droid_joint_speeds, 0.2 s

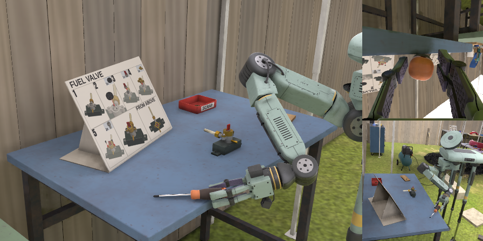R joints -36 115 -114 135 -149 99 -51, 343 516 18, 61 74 -30, -77 63 0, 50. Torso joints 585. Base. Camera -384 1311 631, 70 -63 -35, -66 -75 3

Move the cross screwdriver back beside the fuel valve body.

[0.32, -0.08, 0.50, -0.06, 0.53, -0.36, -0.43, 0.58, 0.004, 0.000, 0.000, 0.00]
